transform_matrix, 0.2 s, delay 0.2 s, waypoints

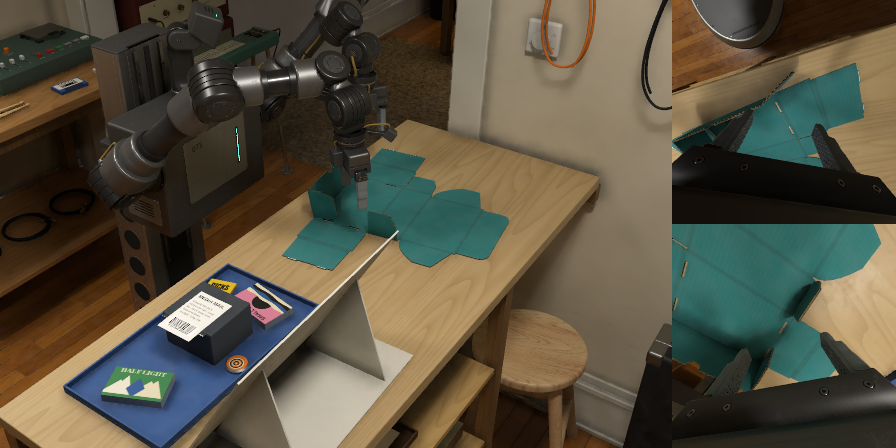R 547 -8 952, 4 4 -100, 80 -60 1, 97. L 426 215 957, 11 -11 -99, 51 86 -4, 82. Base. Camera 1380 -1246 1879, -48 67 -56, 82 57 -1
right matrix: 0.603 0.797 0.037 0.547 0.796 -0.604 0.039 -0.008 0.054 0.005 -0.999 0.952; gripper: 0.097
left matrix: -0.856 0.505 0.108 0.426 0.495 0.862 -0.108 0.215 -0.148 -0.039 -0.988 0.957; gripper: 0.082
base: 0.000 0.000 0.000

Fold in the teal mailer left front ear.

right matrix: 0.820 0.571 0.040 0.538 0.570 -0.821 0.030 -0.009 0.050 -0.002 -0.999 0.951; gripper: 0.101
left matrix: -0.727 0.677 0.111 0.390 0.658 0.734 -0.167 0.222 -0.194 -0.049 -0.980 0.959
